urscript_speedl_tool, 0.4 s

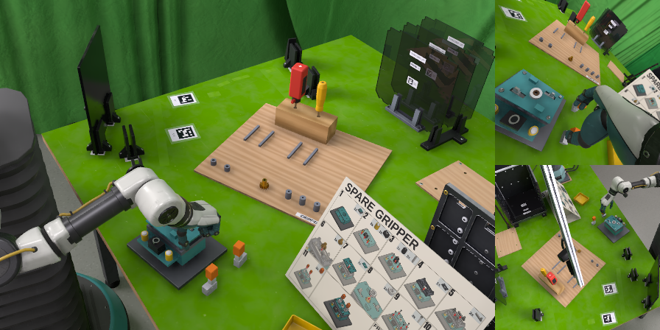R -88 947 830, 1 100 0, 68 0 73, 52, tips 15 13 124, 23 80 126, 6 80 125, -10 40 66, -21 39 60. Base. Camera 1088, 2 66 75, 100 -3 0

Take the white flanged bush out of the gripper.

speedl(in_tool([0.156, 0.025, 0.002, 0.00, 0.00, 0.30]), a=5)
rq_move(116)
set_thumb([0.000, 0.000, 0.000])
set_index([0.000, 0.000, 0.000])
set_middle([0.000, 0.000, 0.000])
set_ring([0.000, 0.000, 0.000])
set_little([0.000, 0.000, 0.000])
set_base([0.000, 0.000, 0.000])
